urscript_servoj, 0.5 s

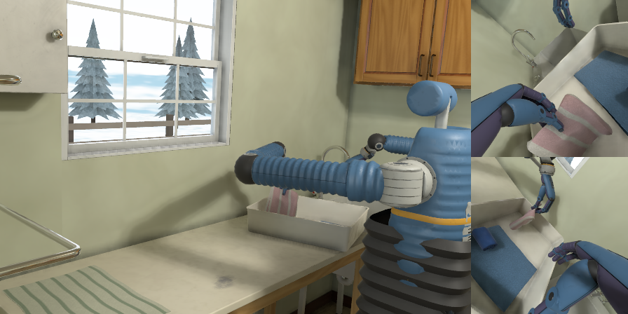R joints 79 89 -74 133 74 -62 33, 523 -426 250, 0 0 -100, 97 26 0, 116, tips 15 -27 139, 23 111 142, 6 111 142, -11 112 138. L joints 87 16 -88 84 92 -54 -8, 749 -184 194, 0 1 -100, -26 96 1, 6, tips 17 -33 144, 23 -55 142, 6 -52 141, -11 -49 137. Torso joints 447. Camera -521 1585 703, 66 -73 -16, -73 -68 5
servoj([1.3868, 1.5540, -1.2856, 2.3194, 1.2945, -1.0865, 0.5780]) # right
rq_move(0) # right
set_thumb([0.015, -0.027, 0.139]) # right
set_index([0.023, 0.111, 0.142]) # right
set_middle([0.006, 0.111, 0.142]) # right
set_ring([-0.011, 0.112, 0.138]) # right
servoj([1.5247, 0.2707, -1.5318, 1.4656, 1.5987, -0.9507, -0.1359]) # left
rq_move(243) # left
set_thumb([0.017, -0.033, 0.144]) # left
set_index([0.023, -0.055, 0.142]) # left
set_middle([0.006, -0.052, 0.141]) # left
set_ring([-0.011, -0.049, 0.137]) # left
set_torso([0.447])

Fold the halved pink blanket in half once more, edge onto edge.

servoj([1.3803, 1.5553, -1.2912, 2.3208, 1.2861, -1.0787, 0.5804]) # right
set_thumb([0.015, -0.026, 0.139]) # right
set_ring([-0.011, 0.112, 0.137]) # right
servoj([1.4615, 0.2002, -1.5606, 1.3786, 1.5563, -0.8972, -0.1592]) # left
rq_move(255) # left
set_thumb([0.017, -0.055, 0.141]) # left
set_index([0.021, -0.042, 0.137]) # left
set_middle([0.006, -0.047, 0.139]) # left
set_ring([-0.011, -0.047, 0.136]) # left
set_torso([0.452])
